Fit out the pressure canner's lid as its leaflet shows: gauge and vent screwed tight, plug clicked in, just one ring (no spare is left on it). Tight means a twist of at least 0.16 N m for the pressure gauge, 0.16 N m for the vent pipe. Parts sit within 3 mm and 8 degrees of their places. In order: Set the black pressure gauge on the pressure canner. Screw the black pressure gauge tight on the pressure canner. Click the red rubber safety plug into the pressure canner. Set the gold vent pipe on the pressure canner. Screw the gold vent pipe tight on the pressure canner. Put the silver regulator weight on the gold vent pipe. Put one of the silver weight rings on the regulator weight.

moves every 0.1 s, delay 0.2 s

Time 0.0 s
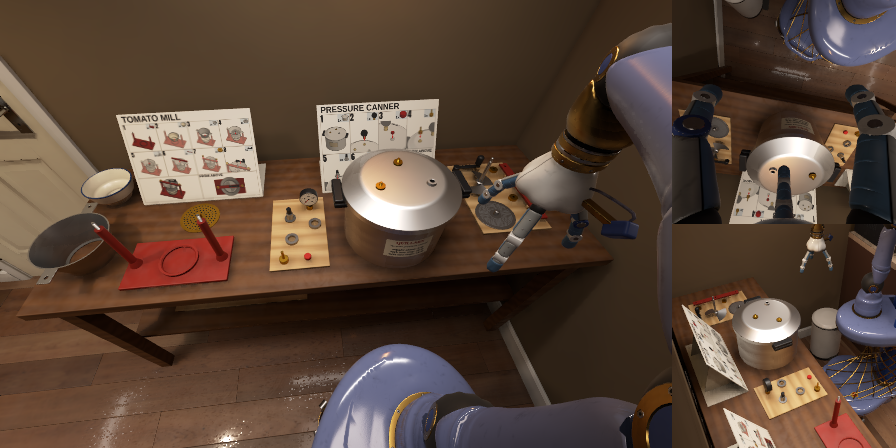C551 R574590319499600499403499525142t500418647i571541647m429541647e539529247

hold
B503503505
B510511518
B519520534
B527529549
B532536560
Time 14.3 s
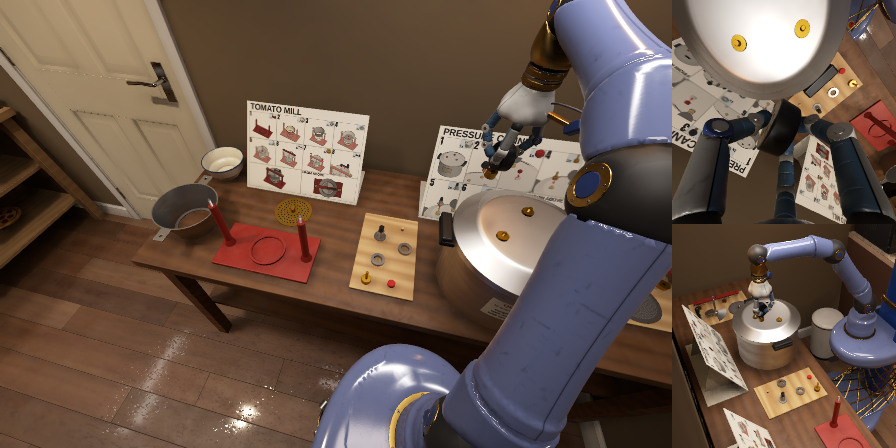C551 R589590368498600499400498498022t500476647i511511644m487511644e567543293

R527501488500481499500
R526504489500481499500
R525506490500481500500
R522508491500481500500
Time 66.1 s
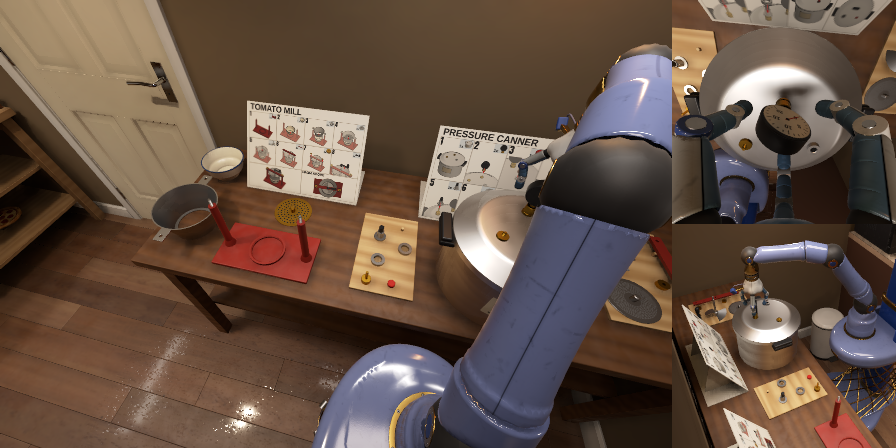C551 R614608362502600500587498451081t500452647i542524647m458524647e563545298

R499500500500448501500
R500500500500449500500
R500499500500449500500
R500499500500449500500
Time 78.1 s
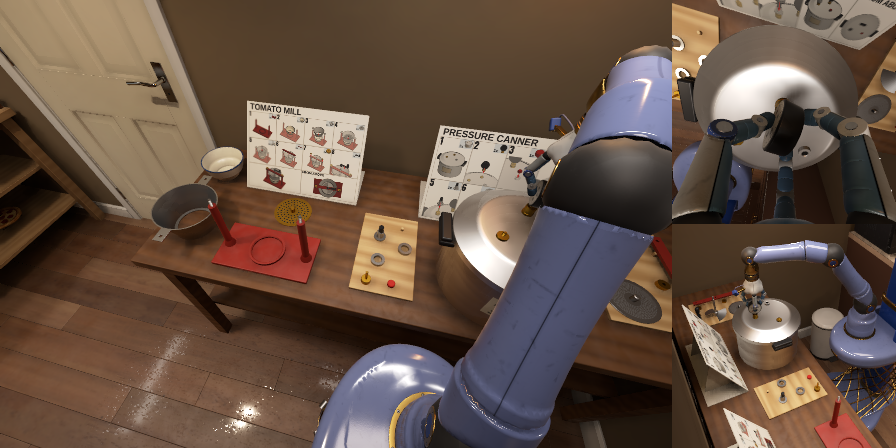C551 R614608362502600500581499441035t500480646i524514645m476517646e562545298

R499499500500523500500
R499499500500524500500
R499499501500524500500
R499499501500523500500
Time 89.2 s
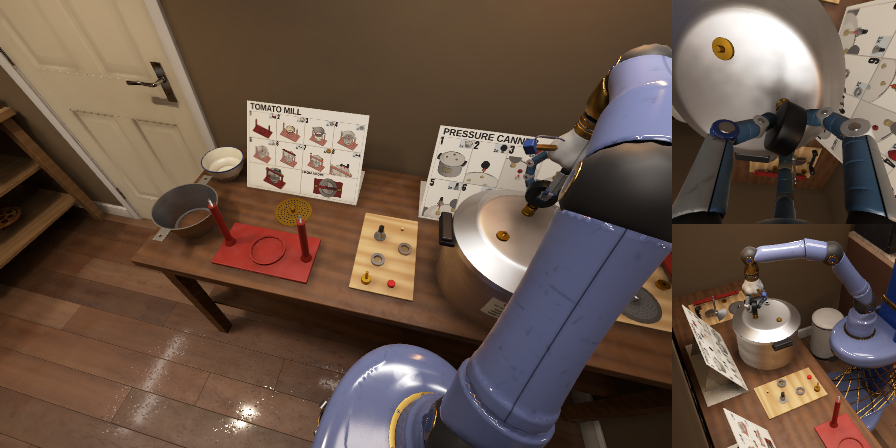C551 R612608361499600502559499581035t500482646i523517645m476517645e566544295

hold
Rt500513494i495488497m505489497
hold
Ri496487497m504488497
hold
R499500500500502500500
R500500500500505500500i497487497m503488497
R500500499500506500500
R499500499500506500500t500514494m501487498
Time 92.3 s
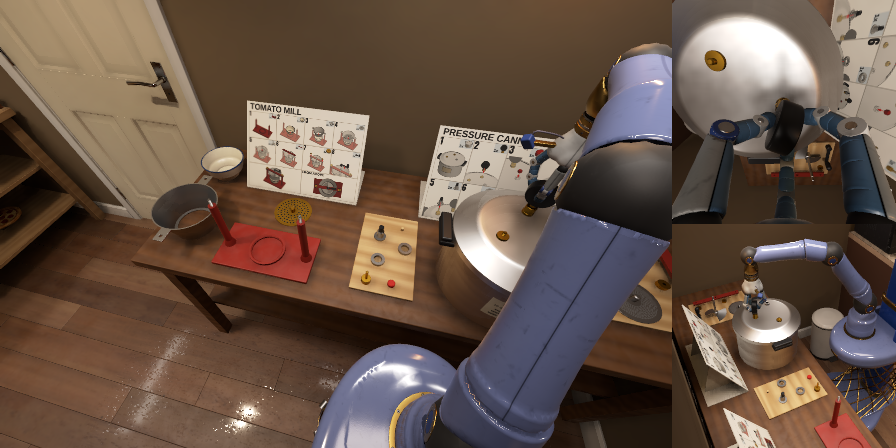C551 R613607362500600501573499569034t500481647i524513646m478518645e565544296

R499499500500503500500
hold
hold
hold
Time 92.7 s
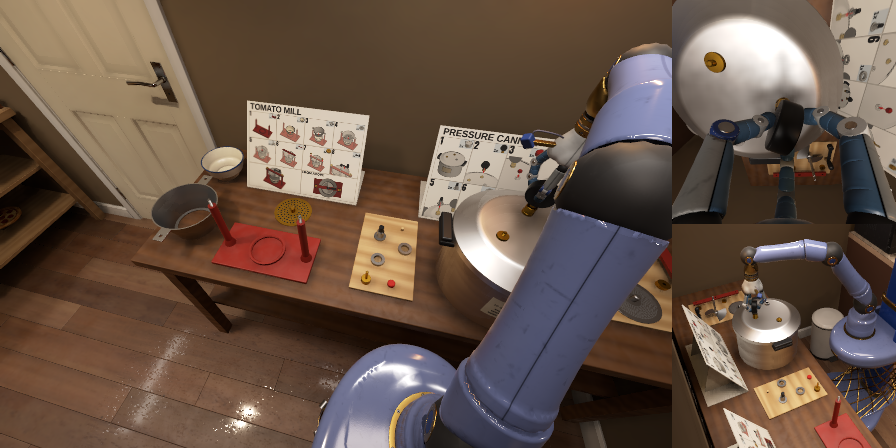C551 R613607362500600501574499567034t500481647i525513645m478518645e565544296

R499499500500502500500
hold
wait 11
R499499499501499500500t501509496i497496499m500493499
R499500500501496500500t500501500i500499500m500499500
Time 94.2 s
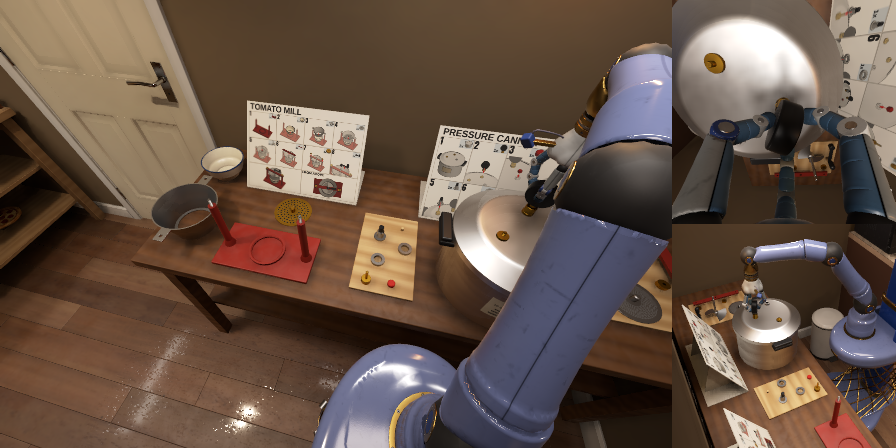C551 R613607362500600501575499566034t500481647i525513645m478518645e565545296

R499500500500494500500t500499500i501500500m499500500
R499500500500494500500t500498500i502499500m498500500
R499500500500496500500t500498500i503499500m498501500
Rt500497500i504499500m497501500
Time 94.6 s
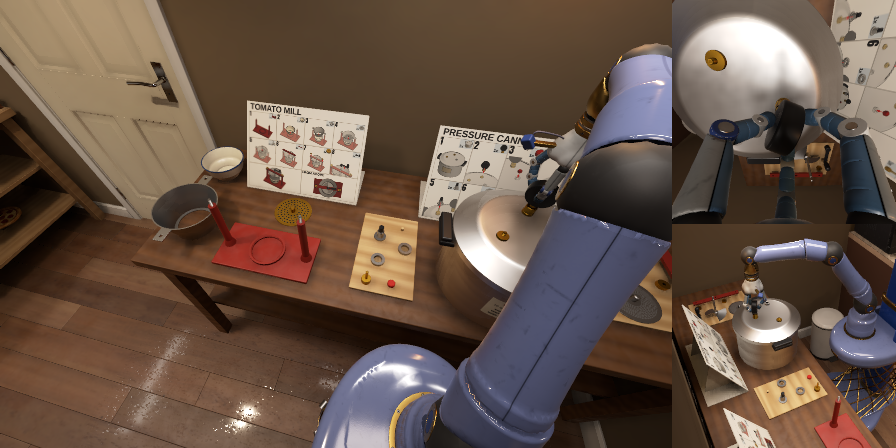C551 R613607362500600502570499572037t500480647i525516646m477519645e565544296

Rt500489499i509502500m492503500
Rt500482500i516506500m486504501
Rt500482500i520509500m485505501
Ri511506500m490503501
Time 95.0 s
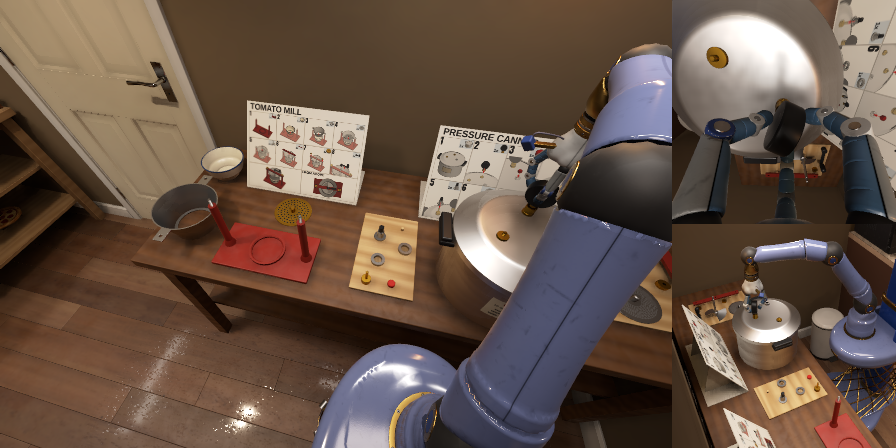C551 R612607362500600502568499573050t500472647i531518646m471521646e565544296

Ri502502500m496500500
Ri496499501m501498500
Ri494498501m502498500
Ri495498500m503498500
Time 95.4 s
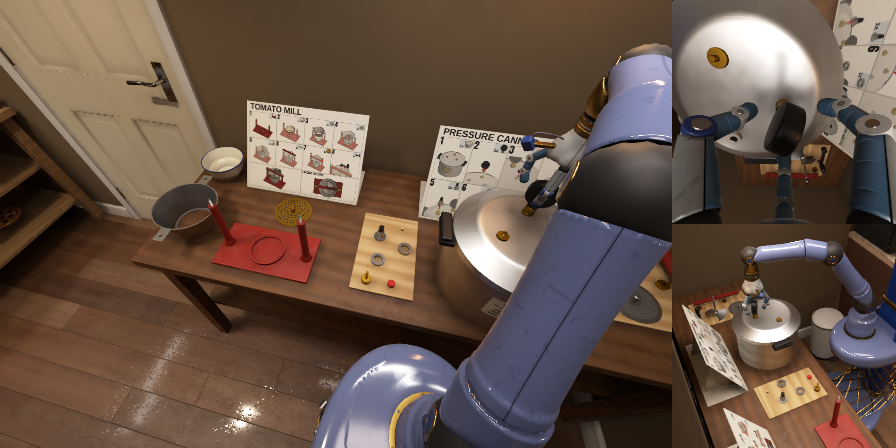C551 R612607362500600502568499573077t500457647i543524646m460524647e565544296

Rm502499500
R500498500
R500495499
R500491499
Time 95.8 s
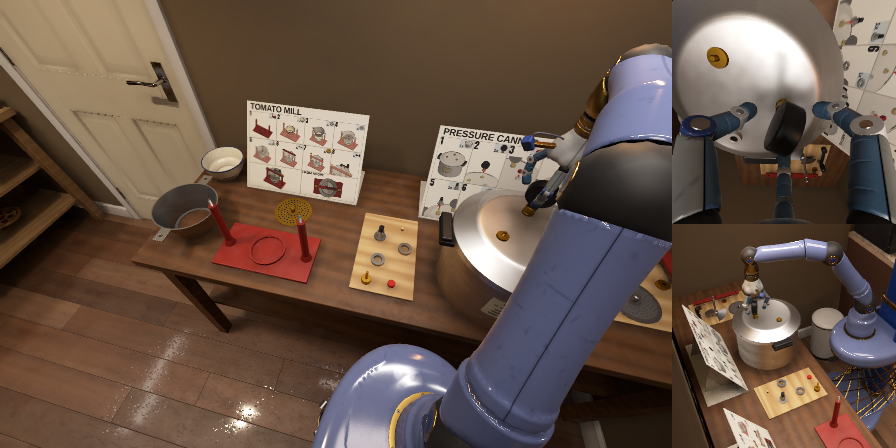C551 R612607362500600502568499573071t500457647i538522647m462522647e565544296

R499487499
R497483499
R494479498
R490476497
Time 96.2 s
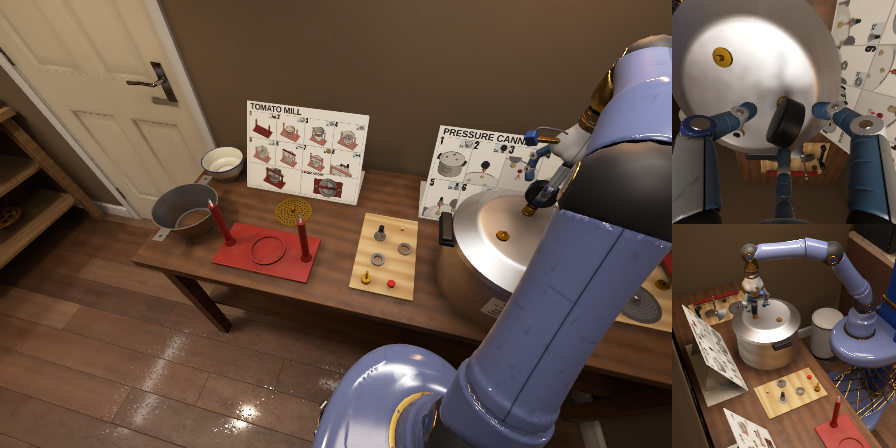C551 R612603361500600502568499573071t500457647i538522646m462522647e565544295

R486473497
R480473495
R473474494
R465478491
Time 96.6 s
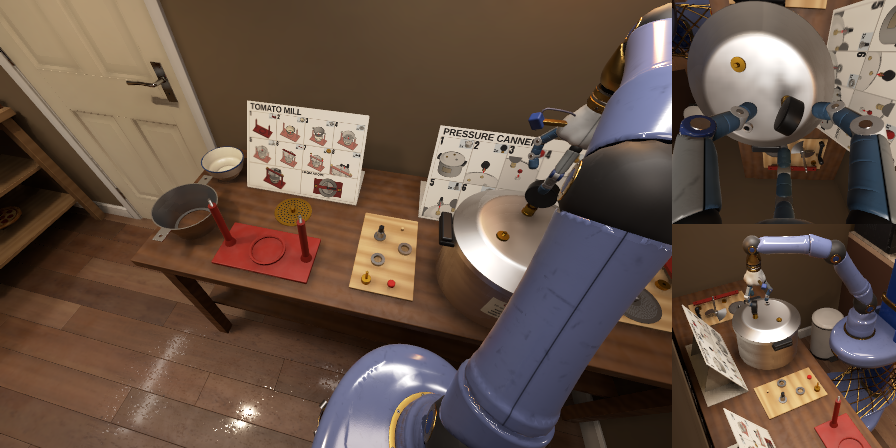C551 R607592360500600502568499573071t500457647i538522646m462522647e562541292

R460483489500498500500
R458490489499497500500
R458496490499496500500
R459502491500496501500
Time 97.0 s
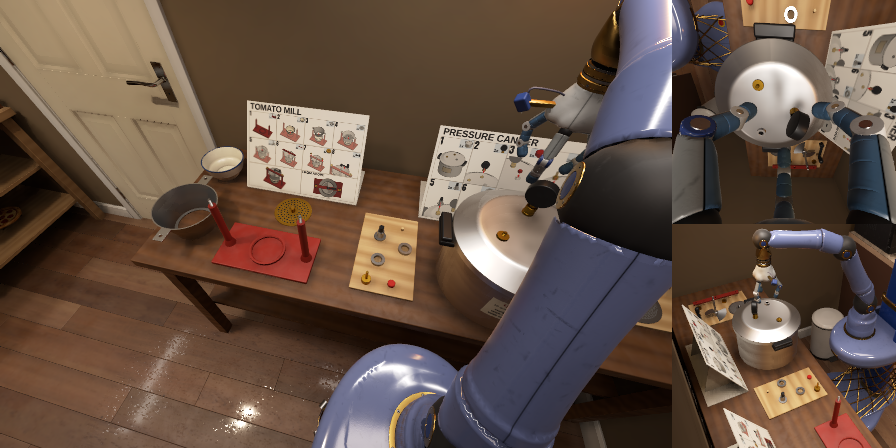C551 R591583356501600502567498574071t500457647i538522646m462522647e554535284

R458506490500495501500
R459510491499495501500
R460514491499495500500
R462518490500495500500
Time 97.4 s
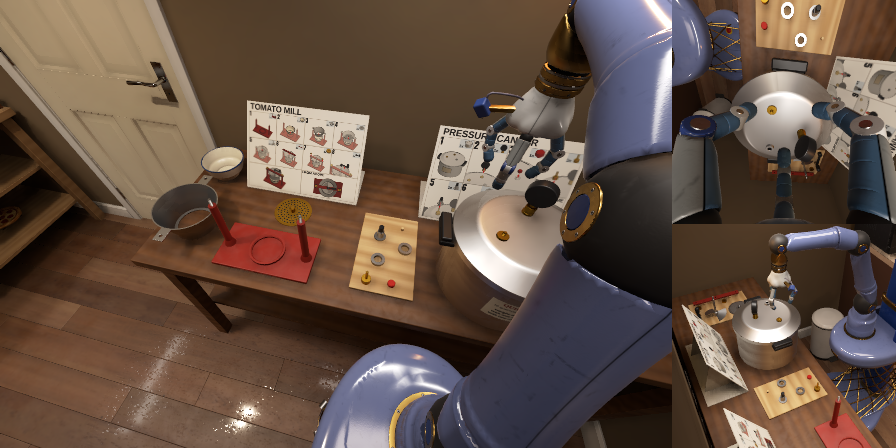C551 R573585352500600502562498579071t500457647i538522646m462522647e548532274

R463522489500495501500
R466526490500495501500
R468530491500495501500
R472532492500495501500
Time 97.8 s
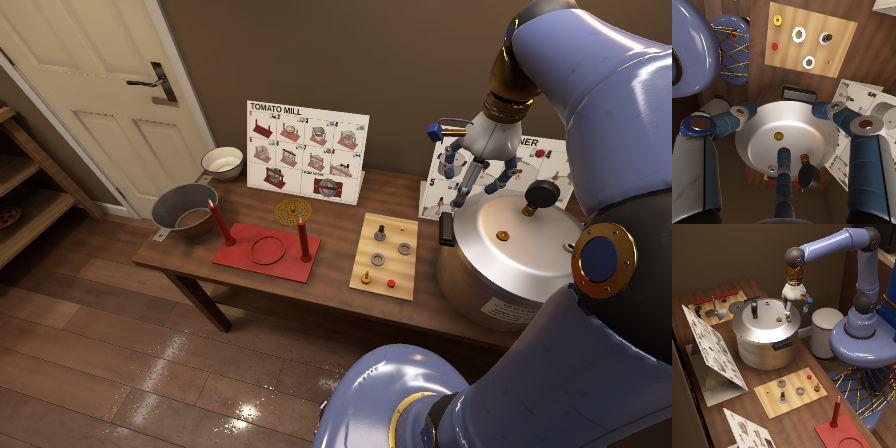C551 R556594347500600502556498583071t500457647i538522646m462522647e544530266

R475533493500495501500
R480535494500496500500
R484538494500496500500
R488541495500495501500
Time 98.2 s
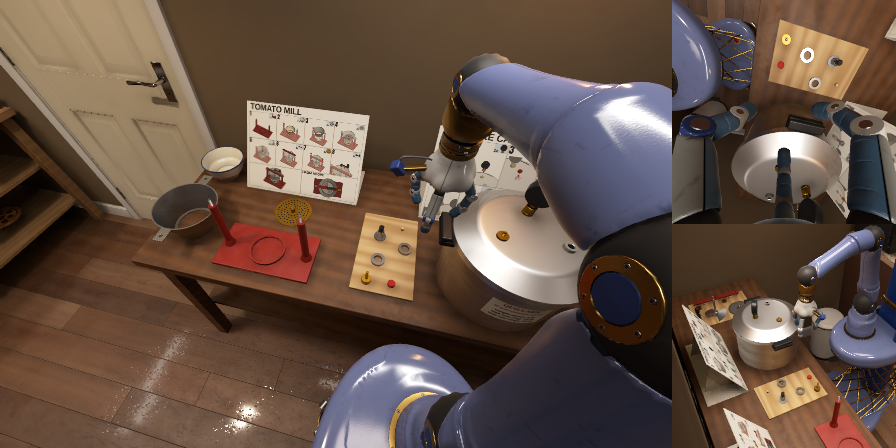C551 R544609344500600502549499587071t500457647i538522646m462522647e543530264

R490542497500495501500
R492543498500495500500
R494544498501495500500
R496542498501495500500
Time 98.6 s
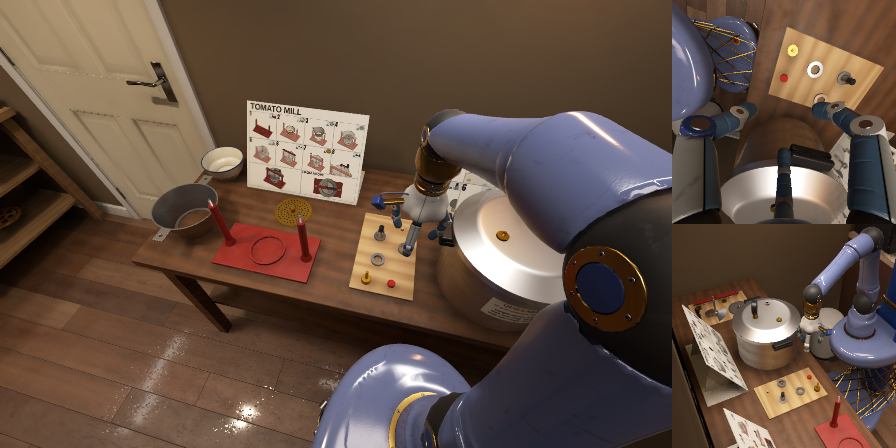C551 R539627342500600501543499590071t500457647i538522646m462522647e543530269

R498539498501495500500
R499536499500495500500
R499532500500496500500
R500527500501497501500
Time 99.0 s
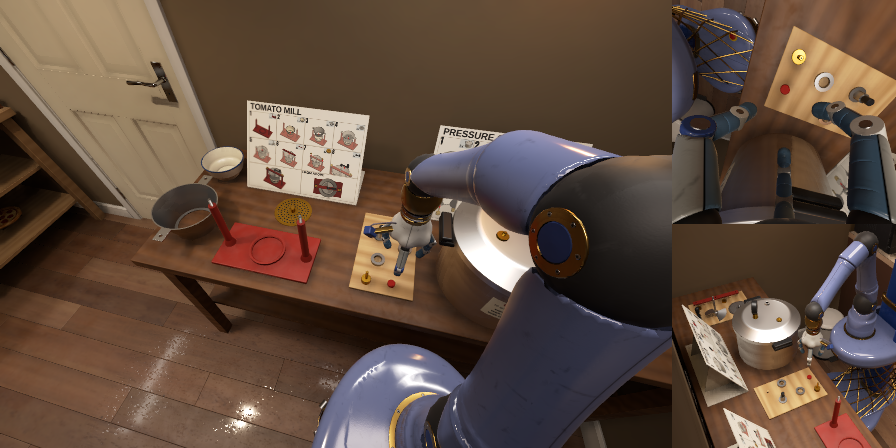C551 R537645341500600501536499593071t500457647i538522646m462522647e542533278

R500523499501498501500
R500518500
R500514500
R500508500
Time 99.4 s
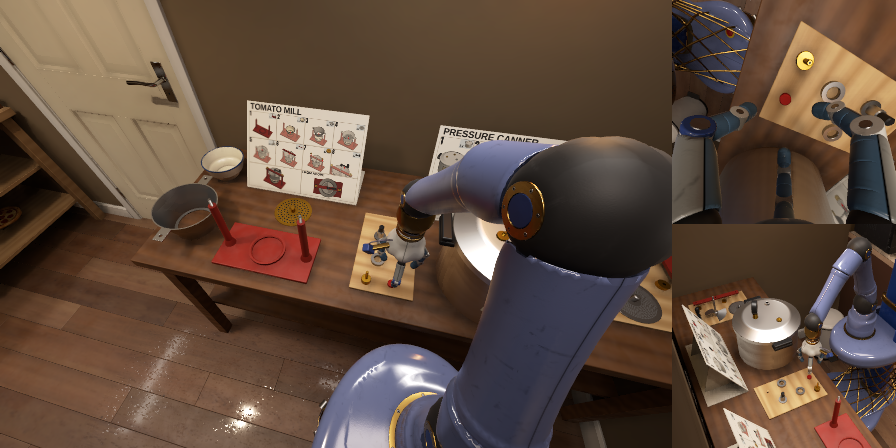C551 R537657341499600501532499595071t500457647i538522646m462522647e542535286

R500505500
hold
hold
hold
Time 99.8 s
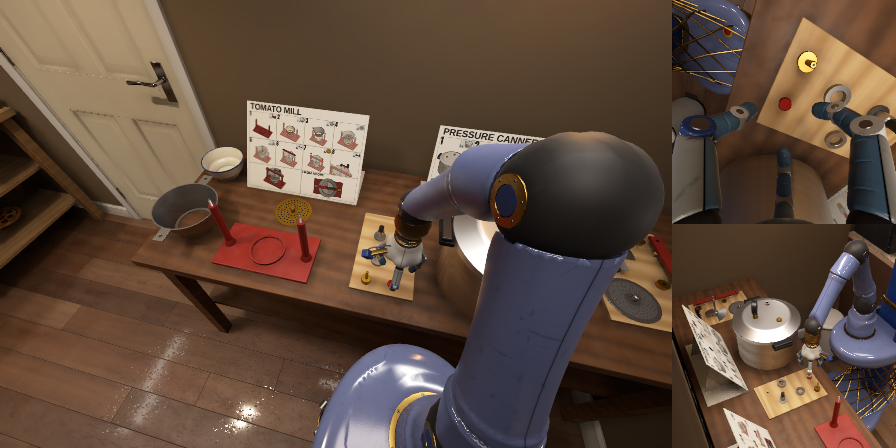C551 R537661341499600501532499595071t500457647i538522646m462522647e542536287

R500501500t500506500i495497500m505497500
R500503501t500512500i491494500m510494500
R499506501t500513500i490494500m510494500
R499509501t500513500i490494500m511494500
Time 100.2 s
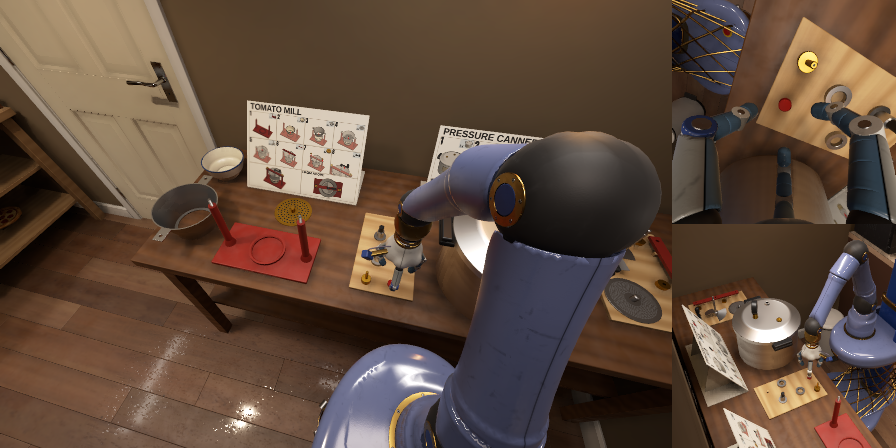C551 R537661341499600502532499595061t500463647i534520647m467519647e542537288

R499511501t500506500i491495500m506496500
R500512501t500504500i496498500m505497500
R500513501m501499500
R500514500t500505498i496498498m505497498
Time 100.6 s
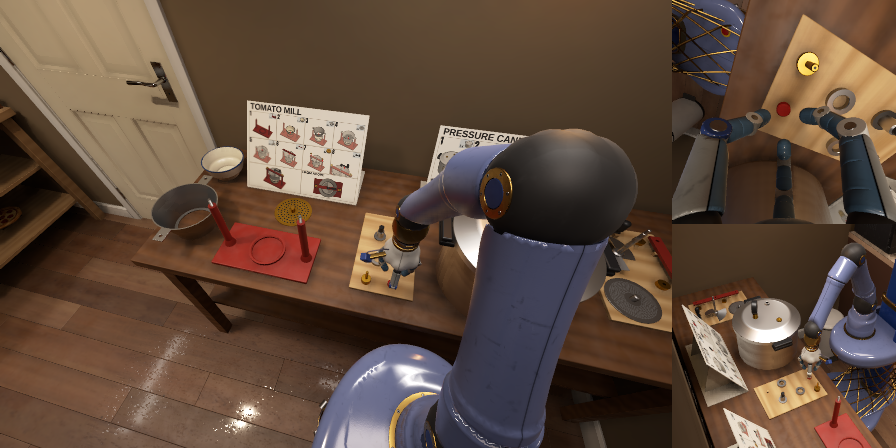C551 R537666342499600502532499595038t500474647i523513647m476514647e542538292

R499514499t500501500i498499500m502499500
R499513499t500502499i497498499m503498499
R499512500t500505498i494497498m506497498
R500511501t500499500i500500501m500500501
